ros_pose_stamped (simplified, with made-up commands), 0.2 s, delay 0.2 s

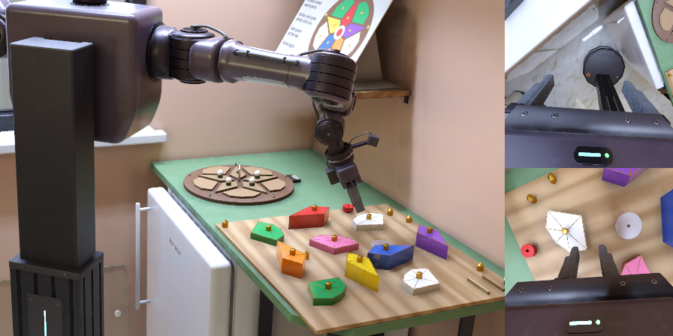R 333 -567 84, 15 -38 -92, -93 -36 0, 31. L 358 216 416, 0 0 -100, 0 -100 0, 110. Base. Camera -1447 -763 755, 92 24 -32, 27 -96 5
right_pose: {position: {x: 0.3325, y: -0.5673, z: 0.0839}, orientation: {x: 0.808, y: -0.552, z: 0.170, w: 0.116}}
right_gripper: {position: 0.0310}
left_pose: {position: {x: 0.3576, y: 0.2159, z: 0.4156}, orientation: {x: 1.000, y: 0.000, z: -0.001, w: 0.000}}
left_gripper: {position: 0.1100}
base: {forward: 0.0000, left: 0.0000, turn_left: 0.000}

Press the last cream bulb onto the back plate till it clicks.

right_pose: {position: {x: 0.2768, y: -0.6510, z: 0.0818}, orientation: {x: 0.791, y: -0.570, z: 0.183, w: 0.130}}
left_pose: {position: {x: 0.3576, y: 0.2159, z: 0.4154}, orientation: {x: 1.000, y: 0.000, z: -0.001, w: 0.000}}
